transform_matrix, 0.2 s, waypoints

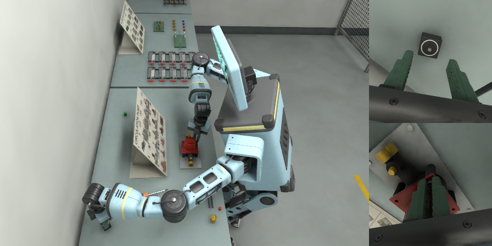R 298 -13 67, 5 11 -99, -100 2 -5, 7. L 550 573 64, -1 0 -100, -82 57 1, 50. Base. Camera 88 1047 1260, 18 -69 -70, -95 -30 4
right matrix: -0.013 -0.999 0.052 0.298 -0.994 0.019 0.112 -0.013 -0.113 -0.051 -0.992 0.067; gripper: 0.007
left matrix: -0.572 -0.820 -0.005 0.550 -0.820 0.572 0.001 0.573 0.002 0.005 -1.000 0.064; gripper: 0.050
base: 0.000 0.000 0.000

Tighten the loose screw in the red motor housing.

right matrix: -0.780 -0.624 0.054 0.299 -0.616 0.780 0.112 -0.013 -0.112 0.055 -0.992 0.065; gripper: 0.000
left matrix: -0.572 -0.820 -0.005 0.551 -0.820 0.572 0.001 0.573 0.002 0.005 -1.000 0.065
